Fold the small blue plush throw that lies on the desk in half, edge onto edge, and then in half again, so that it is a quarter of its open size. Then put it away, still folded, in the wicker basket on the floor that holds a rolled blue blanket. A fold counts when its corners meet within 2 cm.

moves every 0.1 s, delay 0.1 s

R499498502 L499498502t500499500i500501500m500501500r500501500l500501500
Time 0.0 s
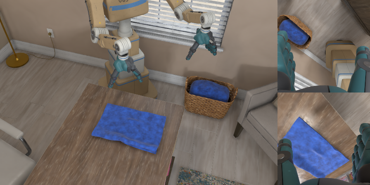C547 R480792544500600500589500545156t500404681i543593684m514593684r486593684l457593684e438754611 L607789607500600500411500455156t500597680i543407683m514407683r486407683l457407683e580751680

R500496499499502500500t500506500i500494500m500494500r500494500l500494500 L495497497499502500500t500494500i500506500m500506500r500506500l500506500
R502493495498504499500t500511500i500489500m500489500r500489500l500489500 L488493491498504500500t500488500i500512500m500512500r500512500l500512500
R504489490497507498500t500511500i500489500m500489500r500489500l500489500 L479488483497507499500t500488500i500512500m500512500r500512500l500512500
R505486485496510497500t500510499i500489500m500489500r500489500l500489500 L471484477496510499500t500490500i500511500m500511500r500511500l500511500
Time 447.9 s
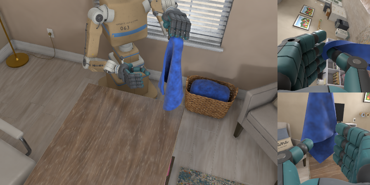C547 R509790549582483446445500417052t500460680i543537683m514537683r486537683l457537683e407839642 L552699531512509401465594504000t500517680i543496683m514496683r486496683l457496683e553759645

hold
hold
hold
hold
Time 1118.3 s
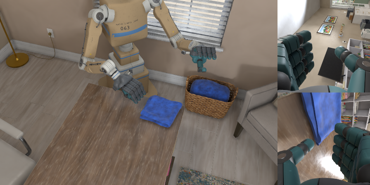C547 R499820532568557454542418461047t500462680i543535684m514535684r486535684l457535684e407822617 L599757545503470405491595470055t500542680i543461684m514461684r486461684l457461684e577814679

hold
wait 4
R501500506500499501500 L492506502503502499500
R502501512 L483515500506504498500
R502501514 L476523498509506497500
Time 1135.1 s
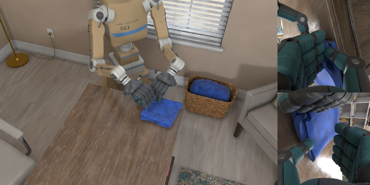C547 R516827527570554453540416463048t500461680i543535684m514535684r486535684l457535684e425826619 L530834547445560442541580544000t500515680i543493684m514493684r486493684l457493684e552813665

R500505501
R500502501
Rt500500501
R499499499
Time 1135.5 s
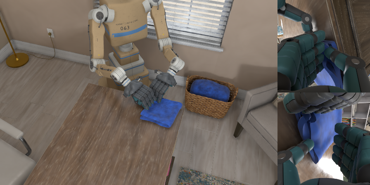C547 R516829527570554453540416463047t500462680i543535684m514535684r486535684l457535684e425826620 L530834547445560442541580544000t500515680i543493684m514493684r486493684l457493684e552813665

R498499497
R498498495
R498498495
R498498496t500498500
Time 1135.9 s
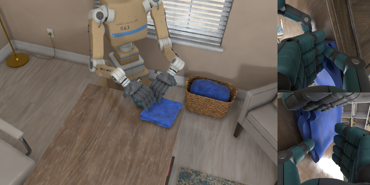C547 R515829525570554453540416463046t500463680i543535684m514535684r486535684l457535684e425825618 L530834547445560442541580544000t500515680i543493684m514493684r486493684l457493684e552813665

R498498496
R498498496
R498498496
R498498496
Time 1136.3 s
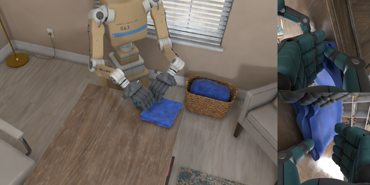C547 R514830523570554453540416463047t500462680i543535684m514535684r486535684l457535684e424824617 L530834547445560442541580544000t500515680i543493684m514493684r486493684l457493684e552813665

R499498497t500498500
R499498499
hold
hold
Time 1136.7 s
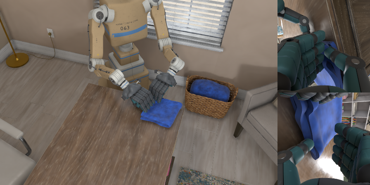C547 R513829521570554453540416463048t500461680i543535684m514535684r486535684l457535684e424823616 L530834547445560442541580544000t500515680i543493684m514493684r486493684l457493684e552813665

hold
hold
R500492502
R501487503
R503487508
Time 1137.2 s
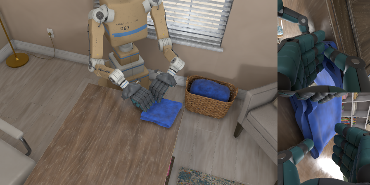C547 R513827522570554453540416463048t500461680i543535684m514535684r486535684l457535684e424823616 L530834547445560442541580544000t500515680i543493684m514493684r486493684l457493684e552813665

R505492513t500501500
R505498513
R505502510
R503506507
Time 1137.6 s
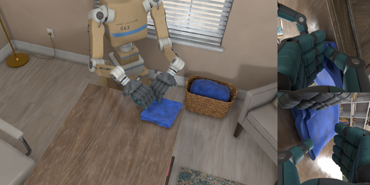C547 R515827526570554453540416463048t500461680i543535684m514535684r486535684l457535684e425825618 L530834547445560442541580544000t500515680i543493684m514493684r486493684l457493684e552813665

R502507505
R501508502
R500507501
hold
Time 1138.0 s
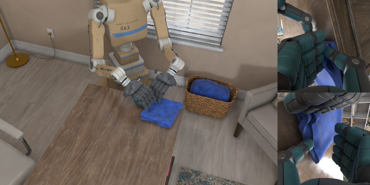C547 R516830527570554453540416463046t500463680i543535684m514535684r486535684l457535684e425827620 L530834547445560442541580544000t500515680i543493684m514493684r486493684l457493684e552813665

hold
R499501499t500497501
R498500496t500496501
R498500495
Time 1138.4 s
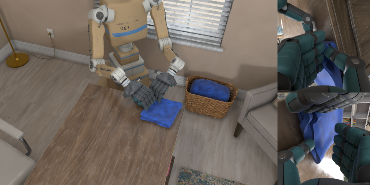C547 R515830526570554453540416463045t500465680i543535684m514535684r486535684l457535684e425826619 L530834547445560442541580544000t500515680i543493684m514493684r486493684l457493684e552813665

R498500495t500495501
R497500495t500494501
R497500495
R497500495t500494501
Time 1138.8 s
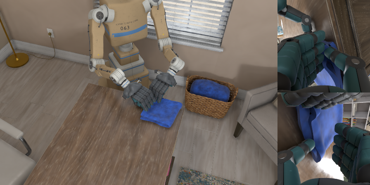C547 R515830524570554453539416463045t500464680i543535684m514535684r486535684l457535684e425825618 L530834547445560442541580544000t500514680i543493684m514493684r486493684l457493684e552813665

R497500496t500494501
Rt500494501
Rt500494501
Rt500493501
hold
R499499500
R499493500
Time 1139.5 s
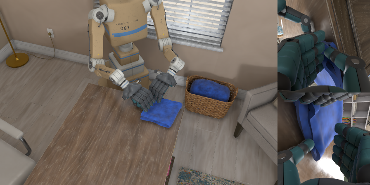C547 R514830523570554453539416463047t500462680i543535684m514535684r486535684l457535684e424824617 L530834547445560442541580544000t500514680i543493684m514493684r486493684l457493684e552813665

R501487500
R506483499t500495501
R512483497t500499501
R515489495t500503500
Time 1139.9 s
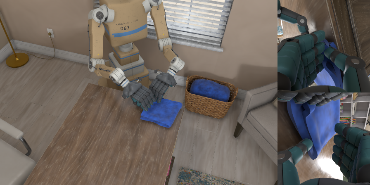C547 R515825522570554453540416463052t500457681i543535684m514535684r486535684l457535684e427822615 L530834547445560442541580544000t500514680i543493684m514493684r486493684l457493684e552813665

R515494495t500505499
R510500497
R505503500
R501505501 L500500502
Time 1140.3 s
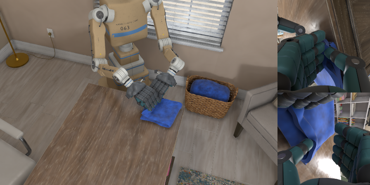C547 R521825519570554453540416463049t500460681i543535684m514535684r486535684l457535684e431820614 L530834547445560442541580544000t500514680i543493684m514493684r486493684l457493684e552814665

R500505501
R499502499
R499499497
R499498496
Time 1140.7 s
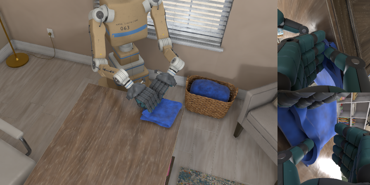C547 R521827519570554453540416463048t500461680i543535684m514535684r486535684l457535684e431820614 L530834547445560442541580544000t500514680i543493684m514493684r486493684l457493684e552813665

R498498496
R498498496
R498498496
R499498496
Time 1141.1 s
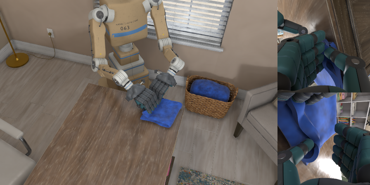C547 R520827516570554453540416463048t500461680i543535684m514535684r486535684l457535684e431819612 L530834547445560442541580544000t500514680i543493684m514493684r486493684l457493684e552813665

R499497496
R499498497
R499497499
R499492500
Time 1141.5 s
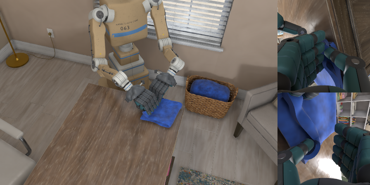C547 R519827514570554453540416463048t500461680i543535684m514535684r486535684l457535684e431818611 L530834546445560442541580544000t500514680i543493684m514493684r486493684l457493684e552813665

R499487502
R497485507
R494487511
R495492508
